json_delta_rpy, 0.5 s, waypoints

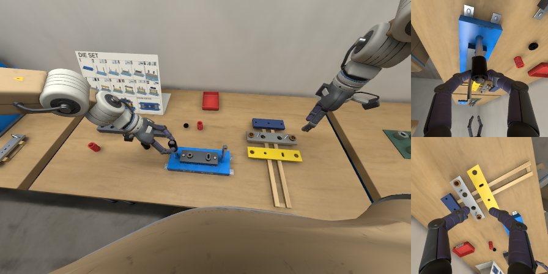R 330 -400 236, 0 0 -100, -71 71 0, 36, tips 0 -27 146, 0 26 147. L 370 74 150, -1 -53 -85, 100 1 -1, 26, tips 0 22 145, 0 -21 146. Base. Head -9 56. Camera 89 -12 597, 55 -8 -83, -15 -99 0

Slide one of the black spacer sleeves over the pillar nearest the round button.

{"right": {"position": {"x": -0.3, "y": 0.5, "z": 0.2}, "grip": 0.29, "thumb": {"thumb_x": 0.0, "thumb_y": 0.2, "thumb_z": -0.1}, "index": {"index_x": 0.0, "index_y": 0.6, "index_z": 0.3}}, "left": {"position": {"x": -0.1, "y": 0.5, "z": -65.7}, "rotation": {"roll": 0.2, "pitch": -0.7, "yaw": 0.7}, "grip": 0.09, "thumb": {"thumb_x": 0.0, "thumb_y": -15.5, "thumb_z": -5.8}, "index": {"index_x": 0.0, "index_y": 22.8, "index_z": -8.9}}, "base": {"forward": -0.2, "left": -0.6, "turn_left": -0.1}}
